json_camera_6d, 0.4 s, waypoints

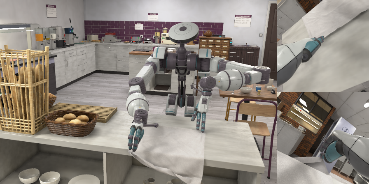R -21 285 1377, -18 86 -49, -15 -51 -85, 3, tips 22 50 151, 30 72 153, 6 75 153. L 415 185 1789, 7 82 57, 23 -56 79, 35, tips 73 -128 92, 38 -177 120, 6 -189 125. Camera 1599, 1 -96 -27
{"right": {"position": [-0.021, 0.285, 1.377], "rotation": [0.973, 0.073, -0.221, -0.153, -0.512, -0.845], "gripper": 0.003, "thumb": [0.022, 0.050, 0.151], "index": [0.030, 0.072, 0.153], "middle": [0.006, 0.075, 0.153]}, "left": {"position": [0.415, 0.185, 1.789], "rotation": [-0.970, -0.078, 0.229, 0.233, -0.564, 0.792], "gripper": 0.035, "thumb": [0.073, -0.128, 0.092], "index": [0.038, -0.177, 0.120], "middle": [0.006, -0.189, 0.125]}}

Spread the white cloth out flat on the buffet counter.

{"right": {"position": [-0.022, 0.285, 1.377], "rotation": [0.972, 0.073, -0.221, -0.154, -0.512, -0.845], "gripper": 0.050, "thumb": [0.022, 0.023, 0.153], "index": [0.030, 0.093, 0.154], "middle": [0.006, 0.093, 0.155]}, "left": {"position": [0.415, 0.187, 1.792], "rotation": [-0.970, -0.078, 0.229, 0.232, -0.568, 0.789], "gripper": 0.035, "thumb": [0.073, -0.128, 0.091], "index": [0.038, -0.177, 0.120], "middle": [0.006, -0.189, 0.126]}}
